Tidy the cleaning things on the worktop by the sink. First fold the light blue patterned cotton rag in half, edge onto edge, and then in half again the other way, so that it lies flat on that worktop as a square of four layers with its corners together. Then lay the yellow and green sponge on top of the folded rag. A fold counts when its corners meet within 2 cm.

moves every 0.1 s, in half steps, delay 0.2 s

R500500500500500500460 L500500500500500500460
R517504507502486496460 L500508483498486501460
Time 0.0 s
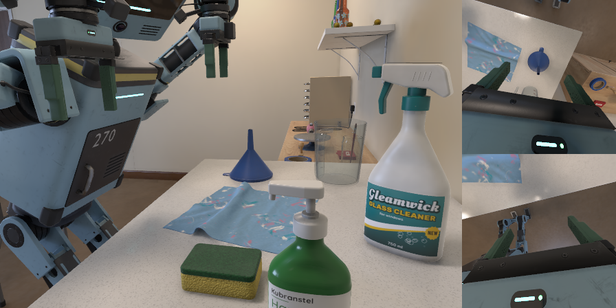C514 R443512379500600499477499403109e373471351 L491501458500600500524500597110e485462534

R540510518503466490460 L500518458496464505460
R553520524504452485460 L501534446496450508460
R555530523505446482460 L502546447493446507460
R549538522506446481466 L501554453493444507460
R544540521506446481500 L500560458493444507500e505516482
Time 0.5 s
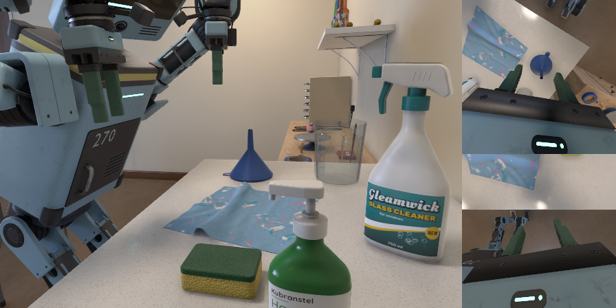C514 R453516383509600503510503400044e378471350 L491508448496600496491504599050e485465526

R540546518505446482500 L500568461493444507500e505516487
R536552516505446482500 L501574463493444507500
R533558516506446484500 L500580466493444507500
R532564514506446484500 L500586468493444507500
R529572514505446482500 L500592473493446507500
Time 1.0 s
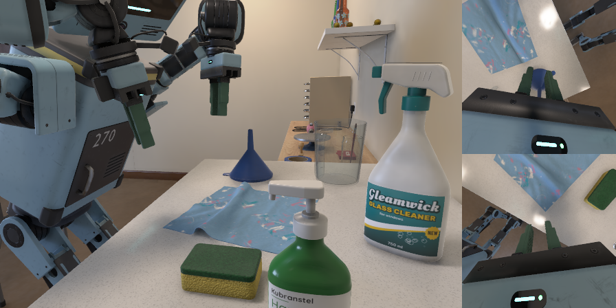C514 R465532388520596518562502422025e384480346 L491529436494599486437507577024e487471522

R525580512505446482500 L502596479493448505500e508524487
R517582507504454485500 L501590484495458503500e506522488
R510578503504468488500 L500580490495470503500e508524490
R504556502503482493500 L498556497498482504500
R501524502 L500522500
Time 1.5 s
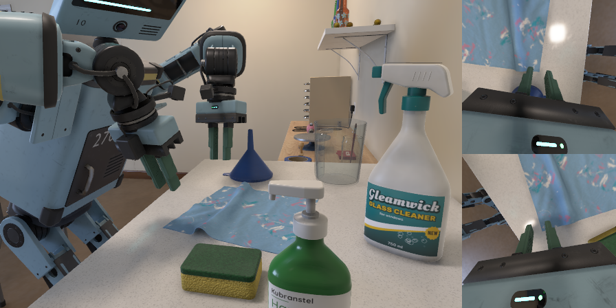C514 R470553391522593530588494452025e388489343 L491553432495598479412506547024e490478518

L500502500
R500498500500500500500
hold
hold
R499512498500498500500 L499512498
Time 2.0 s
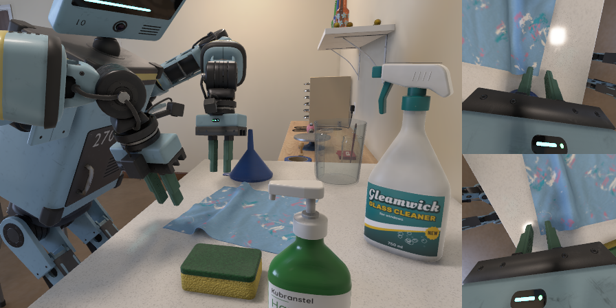C514 R470554391522592531589494454025e388490342 L491554432495598479411506546024e490479518

R498530497500496500500 L498532497
R498538497500496500500 L499542496
R499534498 L502536499
R500528500 L500526500
R498522501 L500520500
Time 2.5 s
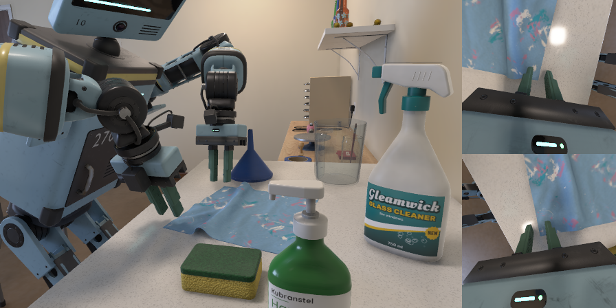C514 R470562390521592531590494456025e390491342 L491562431495598479412506546024e491483516

R500512500 L500514500
R500506500
hold
hold
L500506500
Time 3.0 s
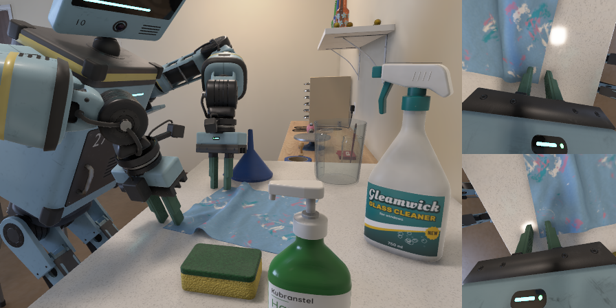C514 R470563390522592531590494456025e390492342 L491564431495598479412506546024e491485516

L500510500
L500512500
hold
hold
R503506498500500500494 L503508498499500498494
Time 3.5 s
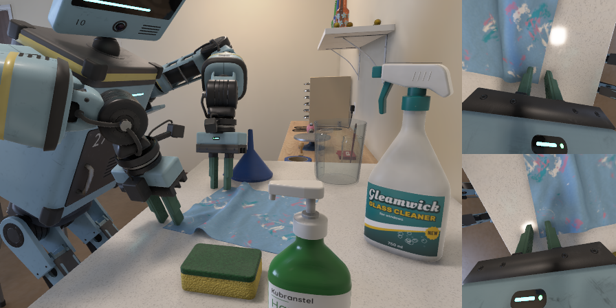C514 R470563390522592531590494456025e390492342 L491564431495598479412506546024e491485516

R505504497500500500487 L506506498499500498488
R508504494 L513504494
R511504495500500500494 L513504494500500500493
R509504496500500500494 L509504496500500500494
R505506497500500500505 L506506498500500500503
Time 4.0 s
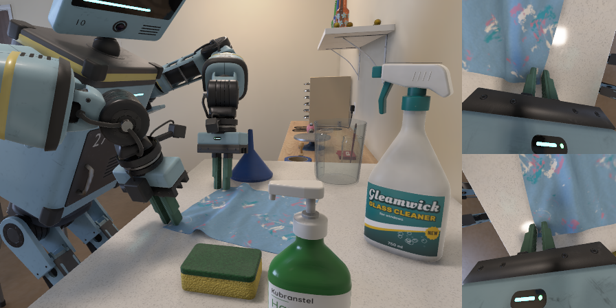C514 R471563390522592532590494456003e391491342 L492564431495598478412506546004e491485516

L505506497
hold
R502504499498500501497
L502504499500500500495
hold
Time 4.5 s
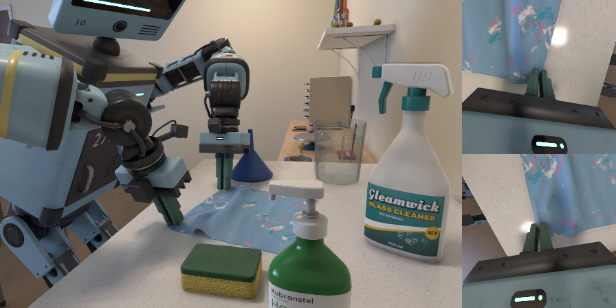C514 R472563389522593531590493456002e392490342 L493564430495598478412506546004e491486515

hold
hold
hold
hold
hold
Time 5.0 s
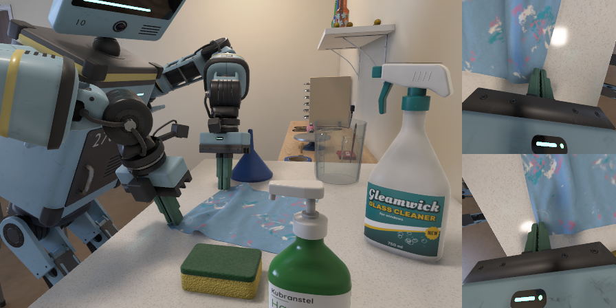C514 R472563389522593531590493456002e392490342 L493564430496598478412506546001e492486515

hold
hold
hold
hold
hold
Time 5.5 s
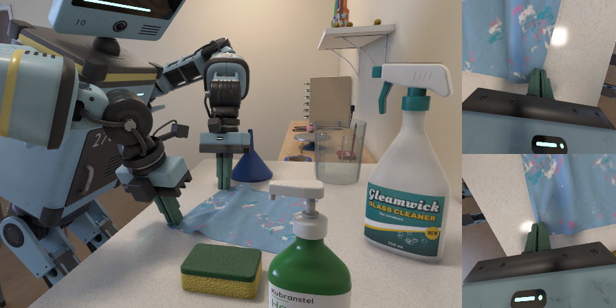C514 R472563389522593531590493456002e392490342 L493564430496598478412506546001e492486515

hold
hold
hold
hold
hold
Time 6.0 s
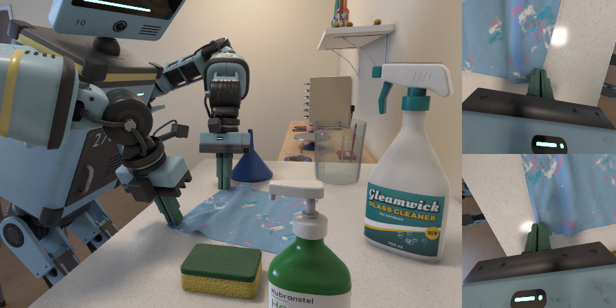C514 R472563389522593531590493456002e392490342 L493564430496598478412506546001e492486515

hold
hold
hold
hold
hold
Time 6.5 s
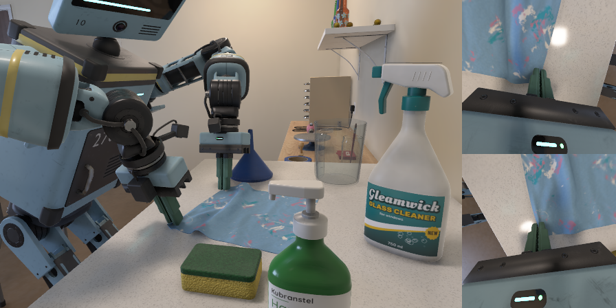C514 R472563389522593531590493456002e392490342 L493564430496598478412506546001e492486515

hold
hold
hold
hold
hold
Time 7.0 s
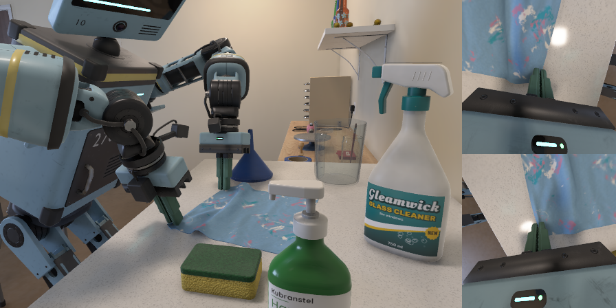C514 R472563389522593531590493456002e392490342 L493564430496598478412506546001e492486515

hold
hold
hold
hold
hold
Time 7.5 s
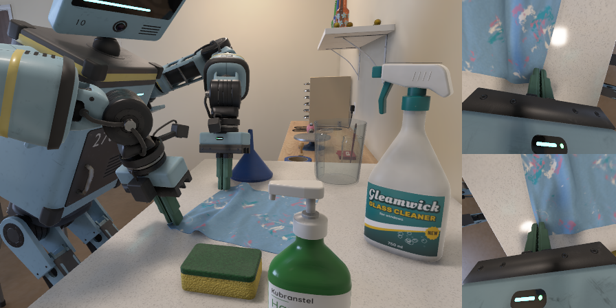C514 R472563389522593531590493456002e392490342 L493564430496598478412506546001e492486515

hold
hold
hold
hold
hold
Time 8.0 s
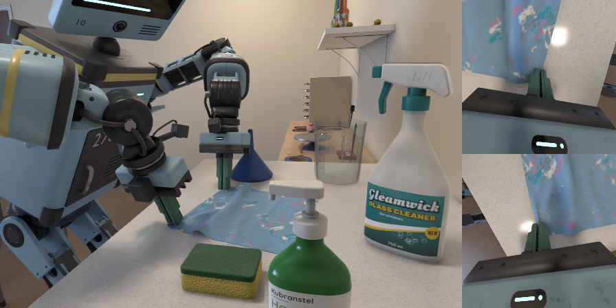C514 R472563389522593531590493456002e392490342 L493564430496598478412506546001e492486515

hold
hold
hold
hold
hold
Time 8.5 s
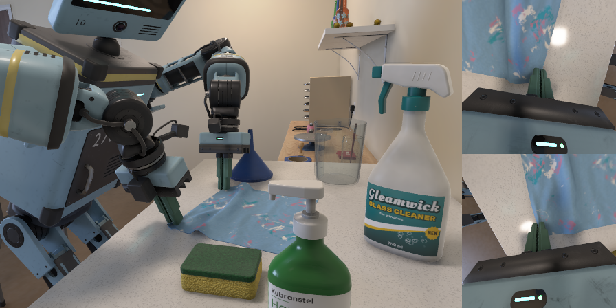C514 R472563389522593531590493456002e392490342 L493564430496598478412506546001e492486515

hold
hold
hold
hold
hold
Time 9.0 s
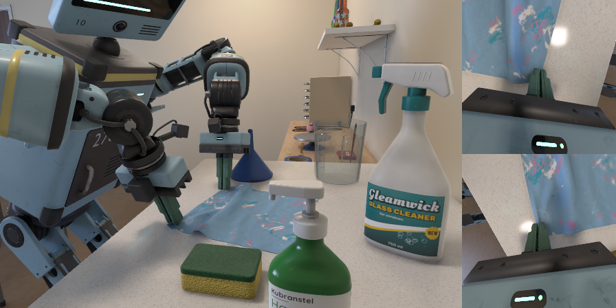C514 R472563389522593531590493456002e392490342 L493564430496598478412506546001e492486515

hold
hold
hold
R500500500 L500500500
R494478502 L495478503
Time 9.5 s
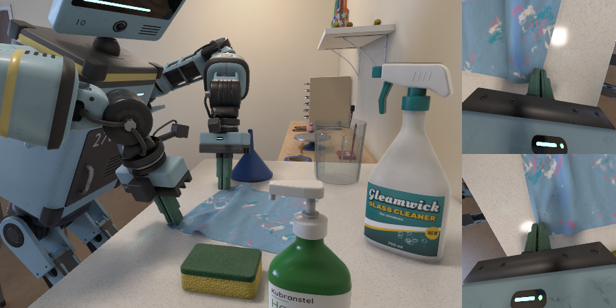C514 R472563389522593531590493456002e392490342 L493564430496598478412506546001e492486515

R483450507 L486450508
R465436517 L468436517
R451440524 L451440524e486444525
R445454526 L443452527
R448468524 L448468524
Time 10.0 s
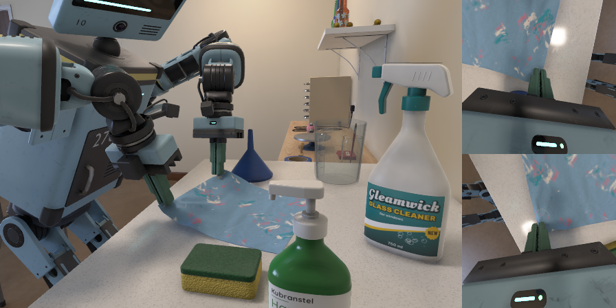C514 R465551393522593531590493456002e384494342 L487553434496597478412506546001e490476520

R469484515 L470484516
R489496505501500502500
hold
L500502500
hold
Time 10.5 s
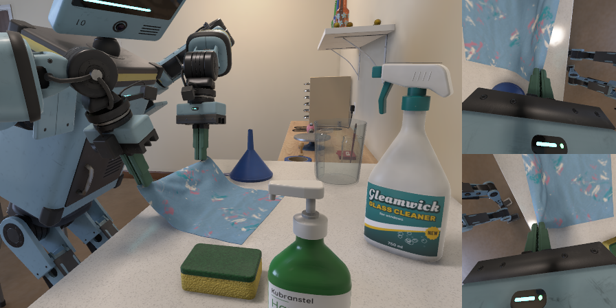C514 R458547396522593531590494456002e379502341 L480548437495597478411506546001e488471523

hold
hold
hold
Le511520502
L500500500502500499500e522540507
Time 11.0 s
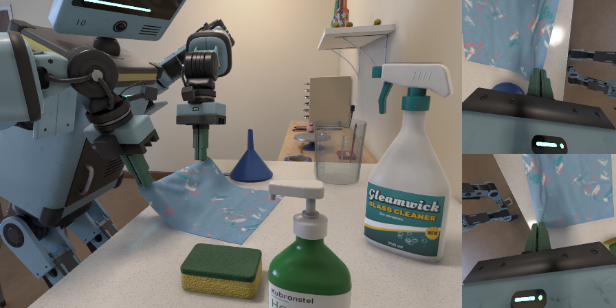C514 R458547396521593531590494456002e379502341 L479548437495598478412506546001e488471523

Le526550509
Le523552506
Le522554507
R502498499 L504498499e518554502
R525484490 L525484490e510534500
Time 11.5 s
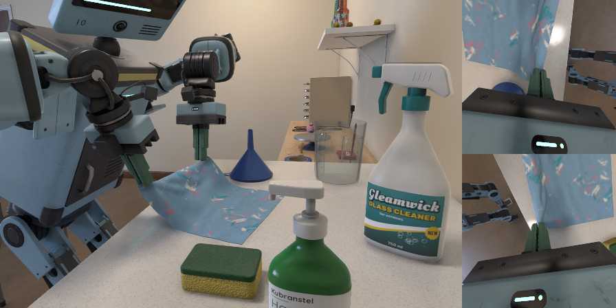C514 R458547396521593531590494456002e379502341 L479548437496598479412506546001e494484525

R550470477501500502500 L550472477499498498500
R567468467 L567470467497498495500
R578476462501500502500e559430517 L578476462497500495500
R583494461502500503500e571448518 L582492460498500494500
R583512461502500503500 L582512460497498492500
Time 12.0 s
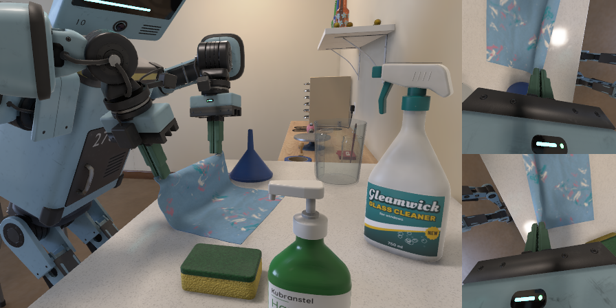C514 R471541389520593532590496456002e389485344 L493542431498597477411509546001e494489521

R578534462500500503500 L577534463497498492500
R571552465500500503500 L572550467495498493500
R561560469501500502500 L564560470495500493500
R554562472 L557564473
R546558475500500500500 L546558475499498496500
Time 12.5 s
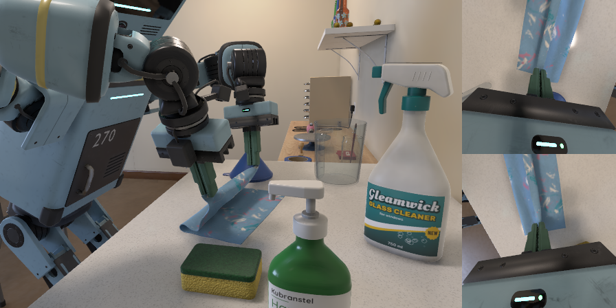C514 R493552379516593534590500457002e409480348 L515553420504597474412515544001e492497510

R537550479500500500522 L538550481498498497523
R522530489500500500500 L524530488
hold
R500500500
R499500498499500498500 L502500499
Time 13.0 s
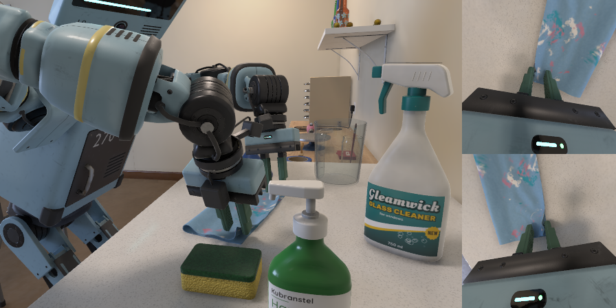C514 R500560376516593534590500457024e419484350 L522562417505596474412517544024e489505503

R516500491497500492500 L516500491497500492500
R533498484494500487500 L533498484495500486500
R537488484492500486500 L536488482493500483500
R533478484493500483500 L533480484491500484500
R520482491495500489500 L520482491495500489500
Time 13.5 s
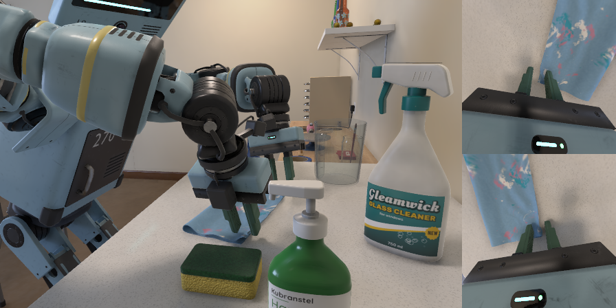C514 R506559373524592530590490457024e420484350 L528560414515594470414528543024e488505501

hold
hold
hold
R497468507497492500500 L493466505
R496440515494480499540 L481434511
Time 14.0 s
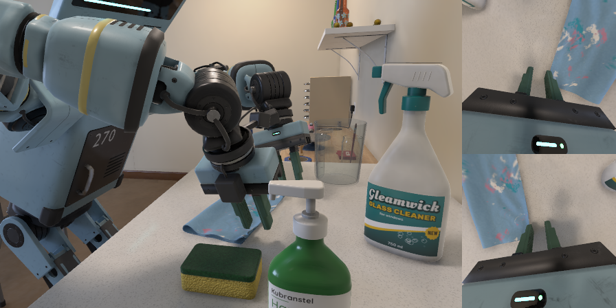C514 R508557372527592528590487458024e420484350 L529558413518593468415531542024e487504501

R494438526490464500540 L460418526
R491456533486452500540 L442424539
R492472537483446500540 L428434548
R492482540483444500540 L417446553
R488490542484444501534 L413454556500502500500
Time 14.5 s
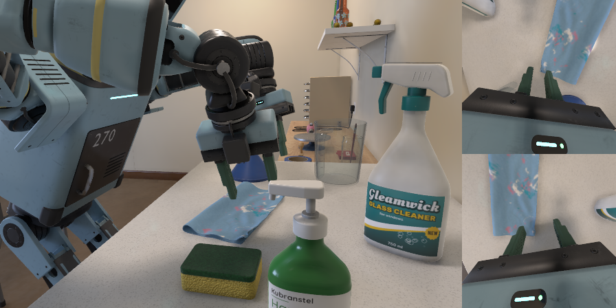C514 R506544380517595526599483498078e421478353 L515538422518593468415531542024e492490514

R488498542484446501500 L409462559
R490504541484446499500 L408470560
R490508539484446499500 L408476560
R490512539484446499500 L408480560
R490514539484446501500 L408484560
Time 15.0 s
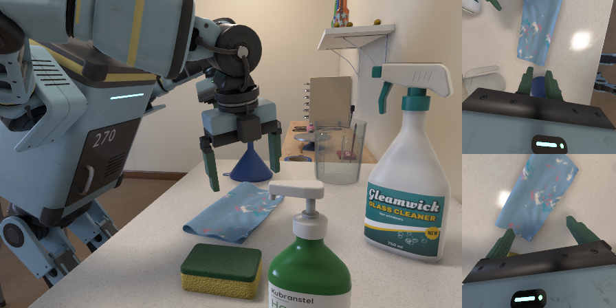C514 R503544390506598517588487545105e428475358 L493530437518593467415532543024e494479531

R489520537484446501500 L411488558
R491526533484446499500e526510513 L416494554
R492534527484448499500e525520507 L423496547
R495538521487454499500e524530503 L437498539
R496526512493474500500e513524498 L464500522
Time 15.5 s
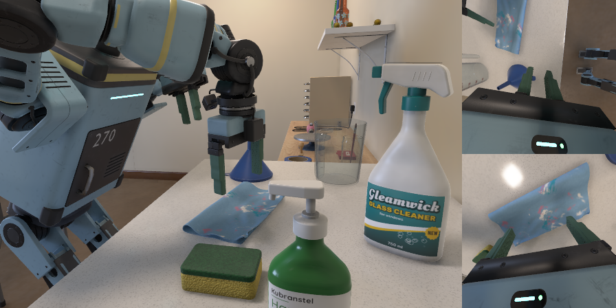C514 R501551400500600502550498586105e435477362 L469527453518593467415531543024e492472541

R498510504497492500500 L489502508
L497500500500502500500
hold
R502502499 L500500500
R504524499
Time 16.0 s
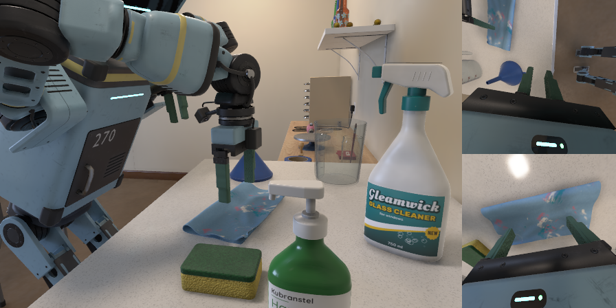C514 R501554401500600500544500590105e437480362 L466527455518593467416531543024e491470542

R504546499
R503552500
R501544502500504500500
R496524505500522500500e503522493
R490508510500542500500e498520490
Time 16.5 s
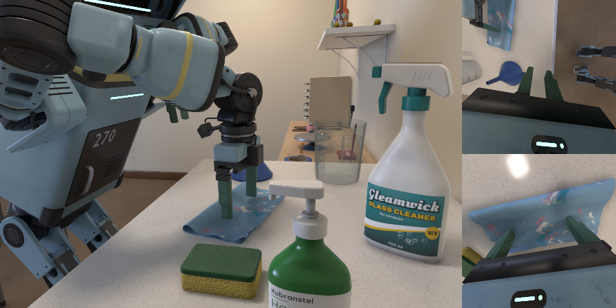C514 R501564401500600500545500589105e440484363 L466527455517593467415531544024e491470542

R485506510503550500500
R485506510503552500500
R485506513501554502500
R485506513501554502500
R485506513502554499500
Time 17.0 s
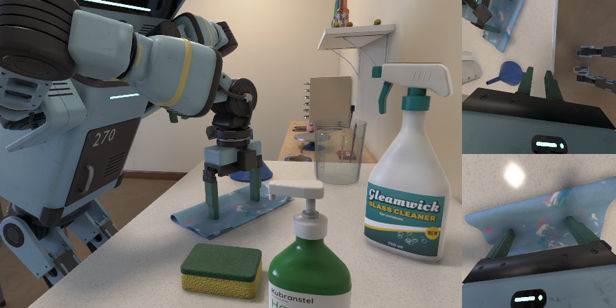C514 R498564404500600499581501558105e439484362 L466527455517593467415531544024e491470542

R484506511502554499500e495508493
R484506511501552502500e495516489
R485506510503552500500e495508493
R486506512502554499500e496498498
R486506512500550500500
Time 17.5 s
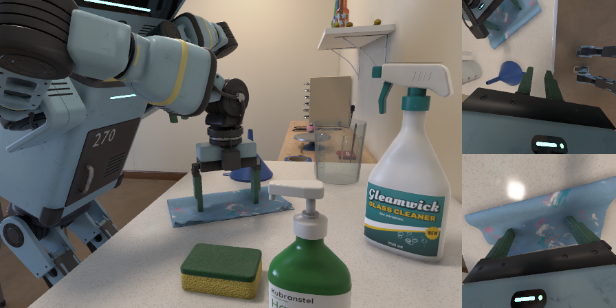C514 R494564407500600500599500513105e438484361 L466527455517593467415531544024e491470542

R491506509500532500500
hold
hold
hold
R490478497503500500500 L500502466499494506500
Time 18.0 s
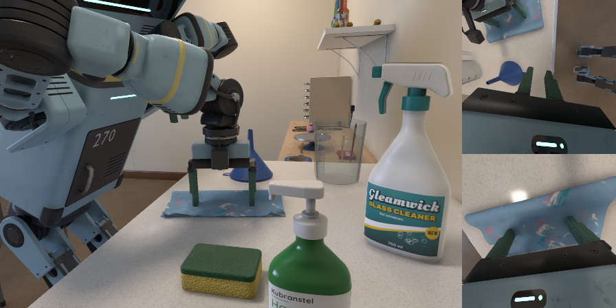C514 R493564409500600500600500495105e438483361 L466527455517593467416531544024e491470542

R481450494504500499500 L499506430497486510500
R464432486508500497500 L496516407496480515500e494510421
R442434484511500495460 L494526401494474519513e493518420
R427446480514500495460 L496540403491472521500e495532423
R418464477514500495460 L497558412491470521500
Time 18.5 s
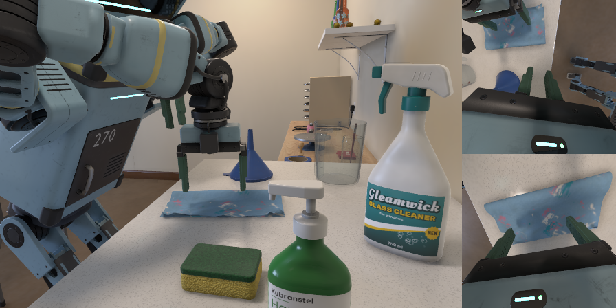C514 R485551407502600505600498495104e426480355 L465530437512594467407522530025e490473526

R417488475517500496460 L499574430492472520500
R423510478517500496463 L500582451493478517500
R445532485512500496500 L500580473494486512500
R468544493508500497500 L501568487495490506500
R486532498 L502540496
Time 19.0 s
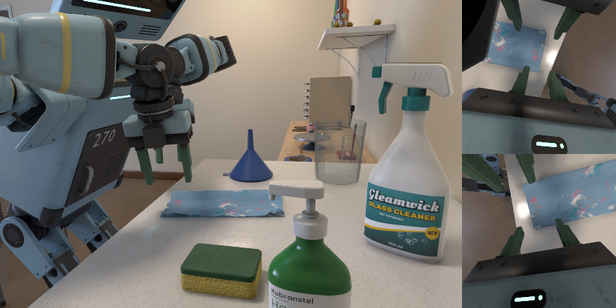C514 R464551401507598519600494494060e401490343 L464551420504593463400507507037e490486512

hold
L500502500
R500500500 L500500500
L500500500
hold
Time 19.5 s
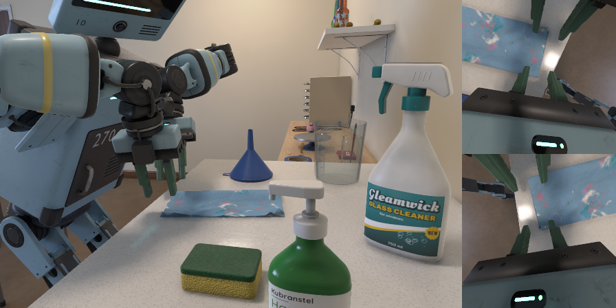C514 R463554401508598520600493494038e398492342 L464554420504592462400506505037e491489512

hold
R501522502501500502490 L502524496500502500491
R501544502 L504546492
R501544502500500500500e508518497 L503546493
R500532500 L500534497
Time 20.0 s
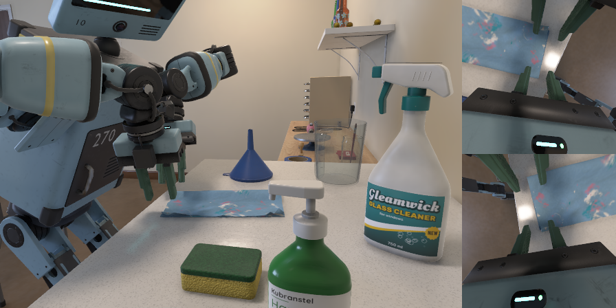C514 R464560401507598521600494494028e400493342 L465560419503592462400506507028e491492510

R498524501 L498524501
R500518500 L500518500
R500510500 L500510500
hold
hold
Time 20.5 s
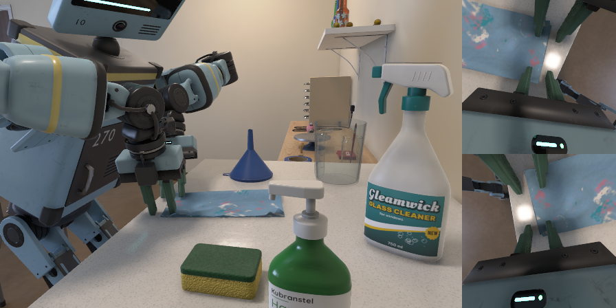C514 R464563401507598520600494494028e401495342 L465564419503592461400506506028e491495510

R504508499500500500492 L504508499503500500493
R507506500500500500485 L509504499503500500485
R512504499 L512504499
R509506499500500500493 L510504500500500500493
R509506499 L510504500500500500494
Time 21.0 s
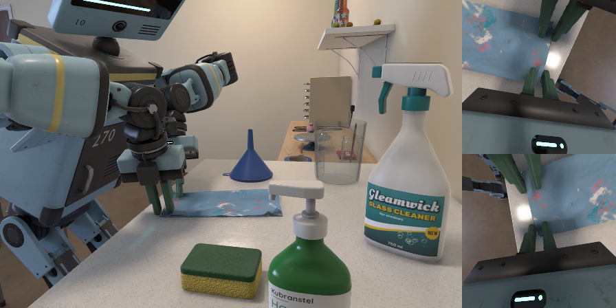C514 R465563401507598520600494494008e402495342 L466564419503592462400506507008e491495510

R507506500 L510504500
R506506498
hold
R502506499501500502495
hold
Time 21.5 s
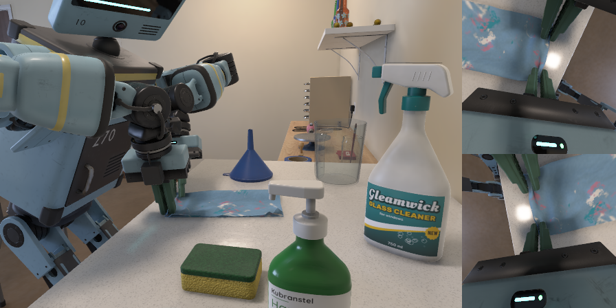C514 R466563401507598520600494494002e403494343 L467564419503592462400506507008e492496510

R500504497500500500500 L503502500
R500494497 L503492500
R502480499 L503478500
R498470501 L498468501
R496468501 L496470501e496474501
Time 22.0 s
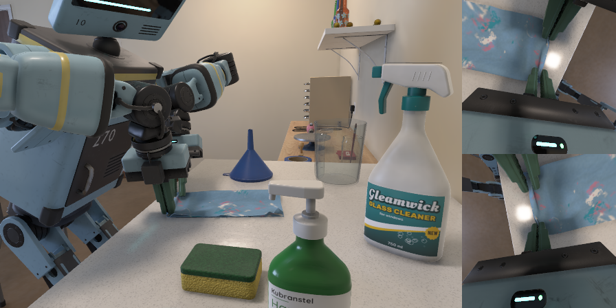C514 R467561401507598520600494494002e403494343 L468561419503593462400506507008e492495511

R496480501 L496482501e496484498
L497494500
hold
hold
hold
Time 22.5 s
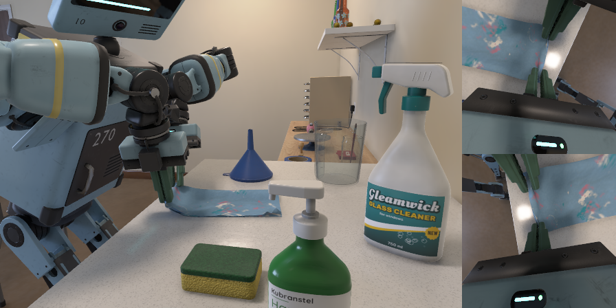C514 R466557401507598520600494494002e401492343 L467558419503593462400506507008e491492511

R493476500 L493476500
R483454500 L484454501
R477452502 L477450502
R477464502 L474464501
R486480500 L484480499
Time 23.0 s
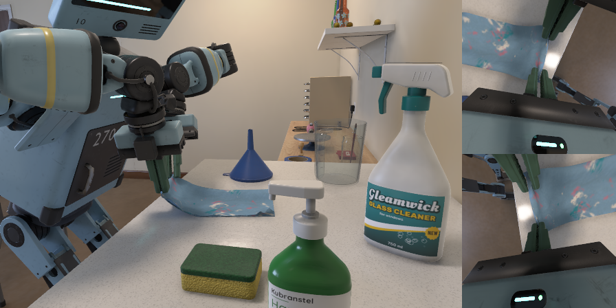C514 R463550401508598520600493494002e398491342 L464550419503593462400506507008e490488511

R494494499
hold
hold
R529482499 L527482500
R560464499501498502500e550468516 L558464499
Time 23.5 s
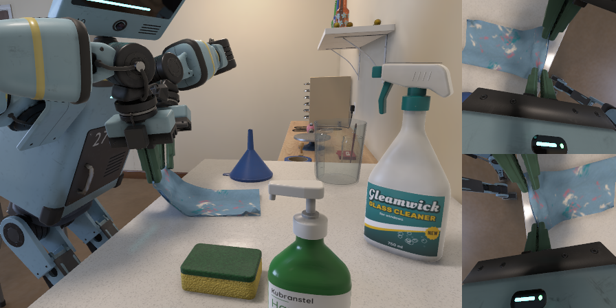C514 R461547401507598520600494494002e396491342 L462548419503593462400506507008e490486511

R580462500500498503500e568462523 L582462499500500503500
R588472500500498503500e574464529 L589474498501500504500
R594490498500498503500e578474531 L591490497501500504500
R591514497501498504500e579488533 L591514497501500504500
R587538498 L585536496500500503500
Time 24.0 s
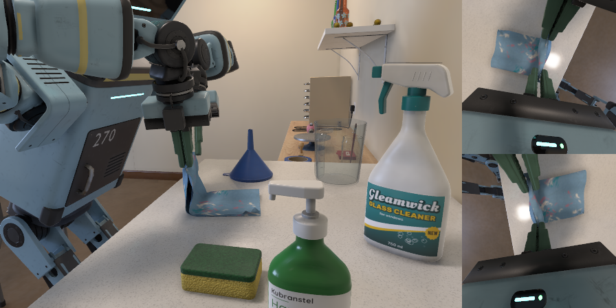C514 R481540400504598520600497496002e414483349 L483540418501593463400503507008e492489515

R578556497500498503500 L578554497500500503500
R567564497 L568562496500500503500
R559564498500498500500 L559562498
R552560498 L550558499500500500500
R542550497500500500522 L543548499500500500516
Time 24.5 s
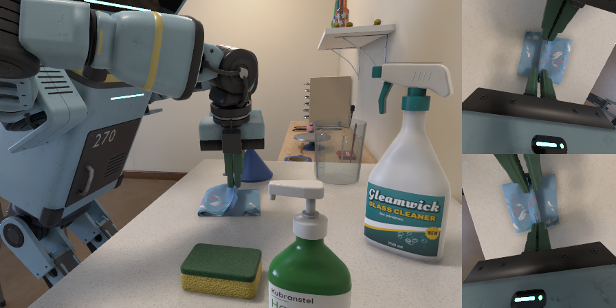C514 R502553400500598521600500498002e433486357 L503554417498593462400500507008e494501514

R523528498 L524528500
R507510500 L507508500
hold
R500500500499500498500 L502498499
R519500499500500493500 L518500497500498493500
